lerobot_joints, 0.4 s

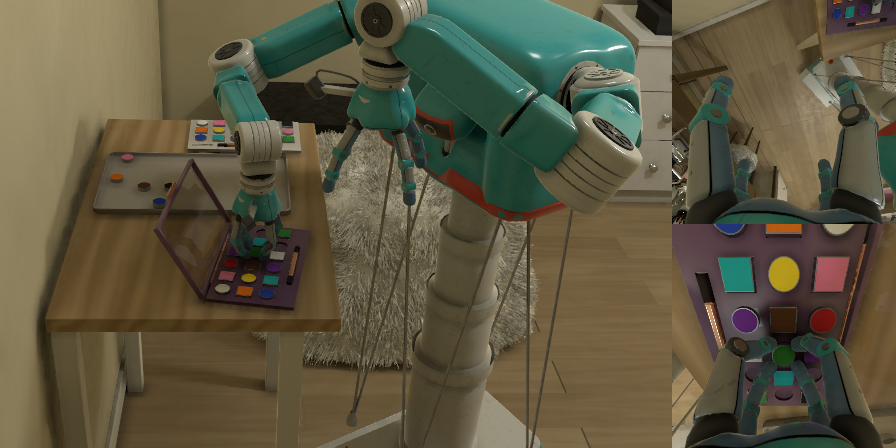R joints 57 34 -66 102 64 -91 157, 408 -119 24, 0 0 -100, 12 -99 0, 28, tips 0 -20 123, 20 0 123, 0 21 123, -21 0 123. L joints 86 59 -46 101 -76 115 -26, 432 242 359, 0 0 -100, 0 -100 0, 126, tips 0 73 123, 73 0 123, 0 -73 123, -73 0 123. Torso joints 455. Base. Camera 1069 1075 911, -49 -70 -52, -84 54 6
{"right_j1.pos": 57.3, "right_j2.pos": 34.3, "right_j3.pos": -65.9, "right_j4.pos": 101.9, "right_j5.pos": 64.5, "right_j6.pos": -90.5, "right_j7.pos": 157.1, "right_grip.pos": 22, "right_thumb_x.pos": 0.0, "right_thumb_y.pos": -20.3, "right_thumb_z.pos": 123.3, "right_index_x.pos": 20.0, "right_index_y.pos": 0.0, "right_index_z.pos": 123.1, "right_middle_x.pos": 0.0, "right_middle_y.pos": 21.2, "right_middle_z.pos": 123.4, "right_ring_x.pos": -20.9, "right_ring_y.pos": 0.0, "right_ring_z.pos": 123.1, "left_j1.pos": 85.8, "left_j2.pos": 59.3, "left_j3.pos": -46.1, "left_j4.pos": 100.6, "left_j5.pos": -76.3, "left_j6.pos": 115.2, "left_j7.pos": -26.0, "left_grip.pos": 100, "left_thumb_x.pos": 0.0, "left_thumb_y.pos": 72.7, "left_thumb_z.pos": 123.1, "left_index_x.pos": 72.8, "left_index_y.pos": 0.0, "left_index_z.pos": 123.1, "left_middle_x.pos": 0.0, "left_middle_y.pos": -72.8, "left_middle_z.pos": 123.1, "left_ring_x.pos": -72.8, "left_ring_y.pos": 0.0, "left_ring_z.pos": 123.1, "t1.pos": 454.9, "forward.pos": 0.0, "left.pos": 0.0, "turn_left.pos": 0.0}

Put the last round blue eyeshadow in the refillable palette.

{"right_j1.pos": 58.3, "right_j2.pos": 33.1, "right_j3.pos": -65.6, "right_j4.pos": 100.3, "right_j5.pos": 64.9, "right_j6.pos": -90.9, "right_j7.pos": 156.8, "right_grip.pos": 26, "right_thumb_x.pos": 0.0, "right_thumb_y.pos": -22.3, "right_thumb_z.pos": 123.4, "right_index_x.pos": 22.2, "right_index_y.pos": 0.0, "right_index_z.pos": 123.3, "right_middle_x.pos": 0.0, "right_middle_y.pos": 23.3, "right_middle_z.pos": 123.6, "right_ring_x.pos": -23.1, "right_ring_y.pos": 0.0, "right_ring_z.pos": 123.3, "left_j1.pos": 85.8, "left_j2.pos": 59.4, "left_j3.pos": -46.1, "left_j4.pos": 100.6, "left_j5.pos": -76.3, "left_j6.pos": 115.2, "left_j7.pos": -26.0, "left_grip.pos": 100, "left_thumb_x.pos": 0.0, "left_thumb_y.pos": 72.7, "left_thumb_z.pos": 123.1, "left_index_x.pos": 72.8, "left_index_y.pos": 0.0, "left_index_z.pos": 123.1, "left_middle_x.pos": 0.0, "left_middle_y.pos": -72.8, "left_middle_z.pos": 123.1, "left_ring_x.pos": -72.8, "left_ring_y.pos": 0.0, "left_ring_z.pos": 123.1, "t1.pos": 454.9, "forward.pos": 0.0, "left.pos": -0.1, "turn_left.pos": 0.0}
